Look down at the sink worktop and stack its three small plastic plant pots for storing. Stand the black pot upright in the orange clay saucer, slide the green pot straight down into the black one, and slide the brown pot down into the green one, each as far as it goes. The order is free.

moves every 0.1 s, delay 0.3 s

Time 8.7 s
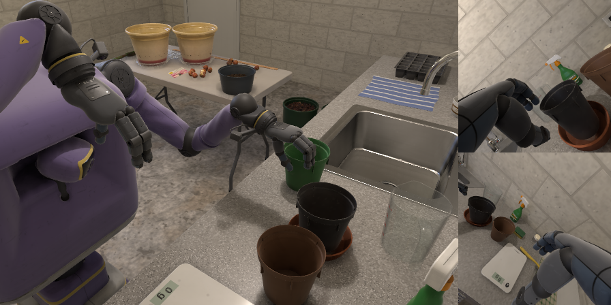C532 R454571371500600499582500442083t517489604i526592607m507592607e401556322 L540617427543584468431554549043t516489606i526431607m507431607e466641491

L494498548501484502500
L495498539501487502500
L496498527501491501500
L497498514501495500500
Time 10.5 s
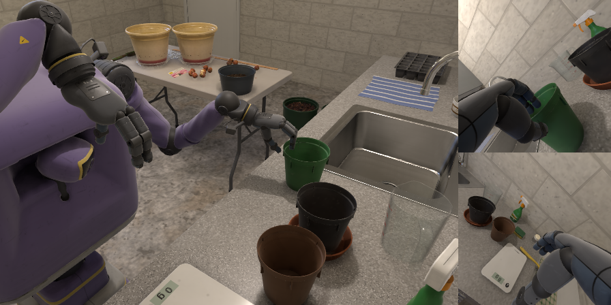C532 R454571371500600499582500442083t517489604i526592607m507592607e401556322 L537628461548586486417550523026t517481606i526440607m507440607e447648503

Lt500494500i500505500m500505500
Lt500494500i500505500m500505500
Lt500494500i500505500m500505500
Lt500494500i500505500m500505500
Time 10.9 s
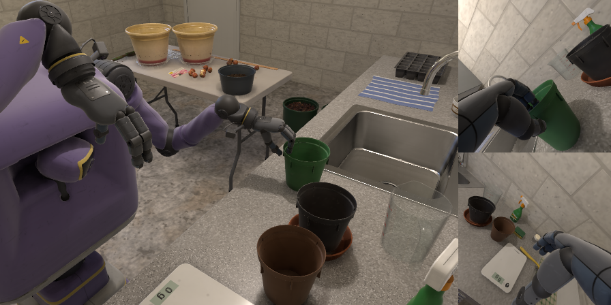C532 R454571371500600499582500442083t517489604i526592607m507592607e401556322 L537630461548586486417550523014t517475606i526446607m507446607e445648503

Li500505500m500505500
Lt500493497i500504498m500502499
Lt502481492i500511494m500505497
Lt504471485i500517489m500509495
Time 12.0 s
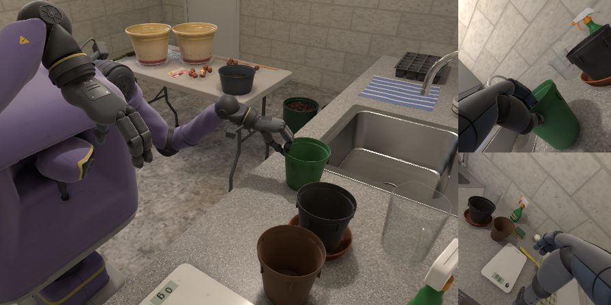C532 R454571371500600499582500442083t517489604i526592607m507592607e401556322 L537630461548587486417550523000t517466605i526453606m507453606e446648503

L499458484500505499500
L499455477499505499500
L499456472499504498500
L499457468499505498500
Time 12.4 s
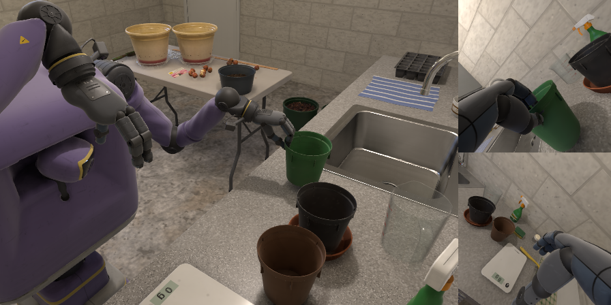C532 R454571371500600499582500442083t517489604i526592607m507592607e401556322 L537622459548586485418551526000t517466605i526453606m507453606e451645504

L500458467499505499500
L500462464500505499500
L500467460500506498500
L500475456499506498500e522485466
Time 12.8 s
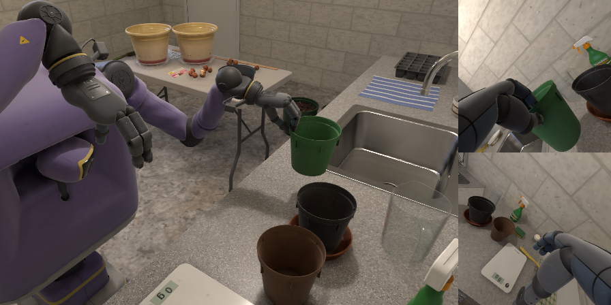C532 R454571371500600499582500442083t517489604i526592607m507592607e401556322 L538604447548585481421552531000t517466605i526453606m507453606e468636500

L500484452499505498500
L500494451499505498500
L500500454499505498500
L499502464499504499500
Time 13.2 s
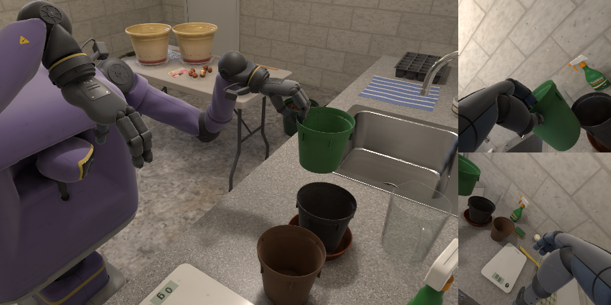C532 R454571371500600499582500442083t517489604i526592607m507592607e401556322 L539590430548585477424553537000t517466605i526453606m507453606e480626488

L499500475499503499500
L499499487
hold
L498498500
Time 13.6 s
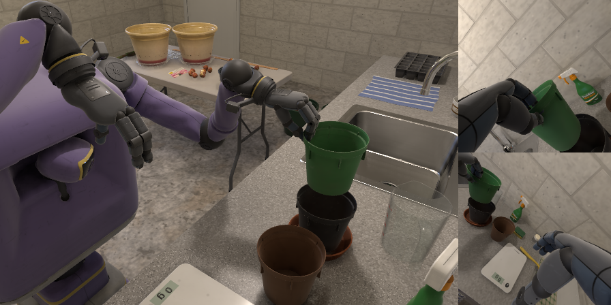C532 R454571370500600499582500442083t517489604i526592607m507592607e401556322 L539590411547584473427554542000t517466605i526453606m507453606e483625475

hold
hold
hold
L498509500
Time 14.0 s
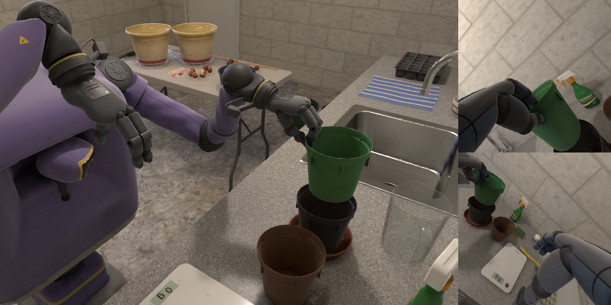C532 R454571371500600499582500442083t517489604i526592607m507592607e401556322 L539590408547584472428555543000t517466605i526453606m507453606e483625473

L498520501500500500500
L498531501500500501500
L498537501500500501500
L498537500
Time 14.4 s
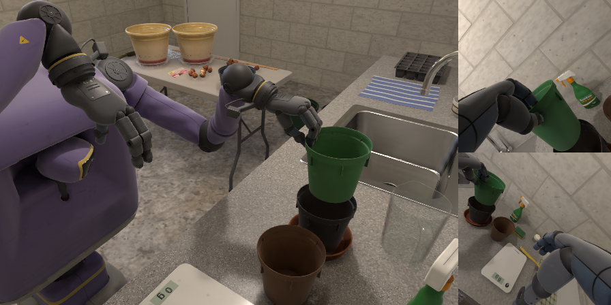C532 R454571370500600499582500442083t517489604i526592607m507592607e401555322 L539592407547584472428555543000t517466605i526453606m507453606e483626473

L498531500
L498525500
L498519500
L499515500
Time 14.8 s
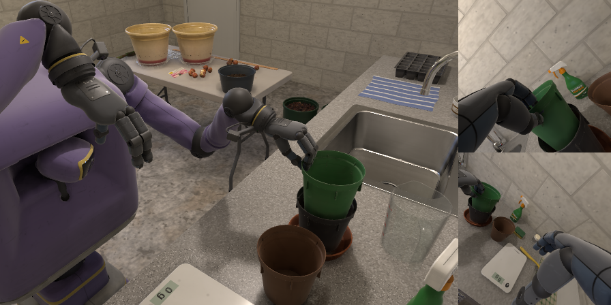C532 R454571371500600499582500442083t517489604i526592607m507592607e401556322 L539609408546584472427554543000t517466605i526453606m507453606e474636479

L499512500
L498506500
L498502500t504473486i500521487m500512493
hold
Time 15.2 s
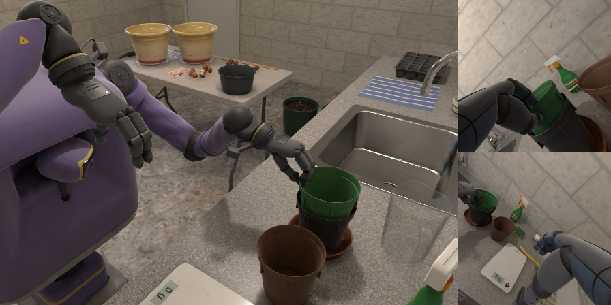C532 R454571371500600499582500442083t517489604i526592607m507592607e401556322 L539617408546584472427554543000t517466605i526453606m507453606e471639481

hold
L499501499501500501500t502485494i500511494m500506497
L499500499t500499500i500499500m500499500
L499499500t500502500i500498500m500498500
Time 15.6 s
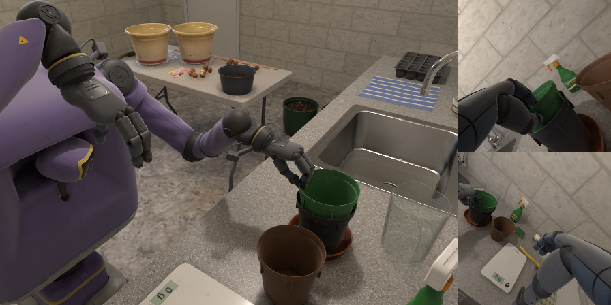C532 R454571371500600499582500442083t517489604i526592607m507592607e401556322 L539618408547584472428554543000t517466605i526453606m507453606e470640481

L498496500t500504500i500497500m500497500
L498486499t500511500i500491500m500491500
L496476496500501500500t500524499i500478499m500481499
L489478487500506500500t500520500i500482500m500485500
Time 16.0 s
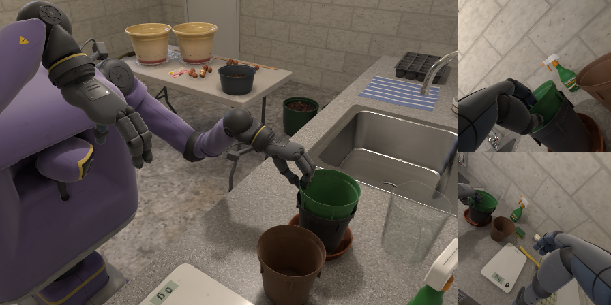C532 R454571370500600499582500442083t517489604i526592607m507592607e401556322 L539618408546585473427553543002t517467605i526450607m507450607e471639481

L482487476501513500500t500512500i500489499m500489499
L476498466501516501500i500497500m500497500
L472506460501517501500m500499500
L472509459501517501500
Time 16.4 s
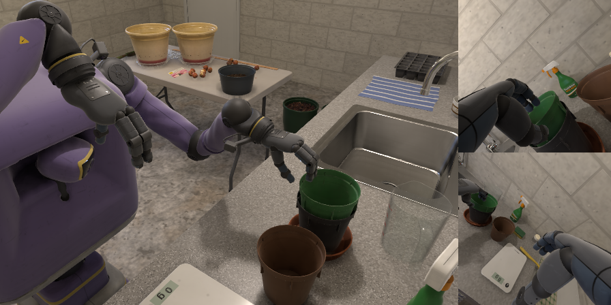C532 R454571370500600499582500442083t517489604i526592607m507592607e401556322 L535611402543585469431553550041t517489605i526432607m507432607e475636477

L474509462500516501500
L478508470500513501500
L484505479500510500500
L491501489
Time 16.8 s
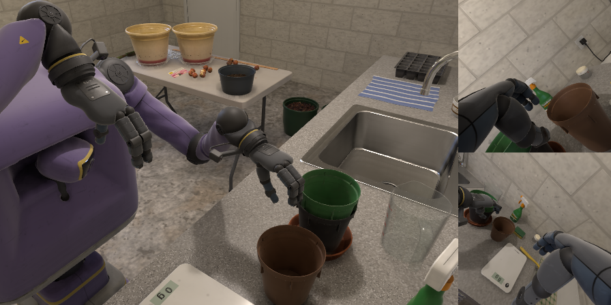C532 R454571370500600499582500442083t517489604i526592607m507592607e401556322 L525614387534586462443551565043t517489605i526431607m507431607e475636472

hold
hold
hold
hold
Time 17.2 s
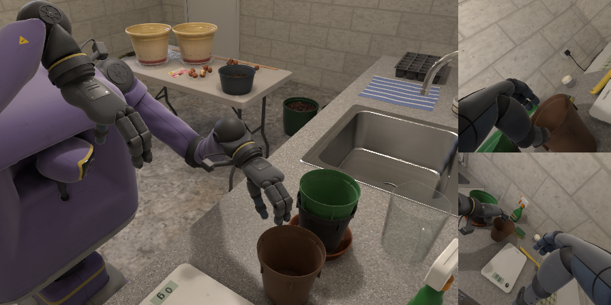C532 R454571370500600499582500442083t517489604i526592607m507592607e401556322 L520616379529586458451551571043t517489605i526431607m507431607e474636469

L499499500
L499500501
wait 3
L499508500t500494500i500505500m500505500
L498518500501501500500
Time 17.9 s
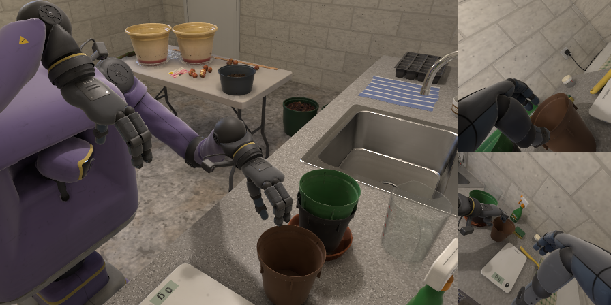C532 R454571370500600499582500442083t517489604i526592607m507592607e401556322 L520617379529586458451551571043t517489605i526431607m507431607e474636469

L498522500i500505500m500505500
L499519500500500500500t500496500i500505500m500505500
L499516500t500496500i500505500m500505500
L498512500i500505500m500505500
